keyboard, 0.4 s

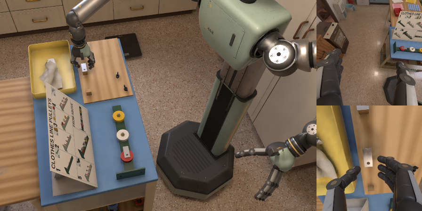R -302 1350 1150, 2 100 1, 97 -2 26, 41, tips 0 -30 145, 23 28 147, 0 29 147, -23 28 147. L 357 963 398, -68 68 -28, -32 8 94, 126, tips 0 76 145, 23 -74 147, 0 -74 147, -23 -74 147. Base. Camera 1431, 6 83 56, 100 -7 0

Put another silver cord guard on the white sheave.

R> a5 f30 w12 q1 x1 index 0 -1 0 middle 0 -1 0 ring 0 -2 0
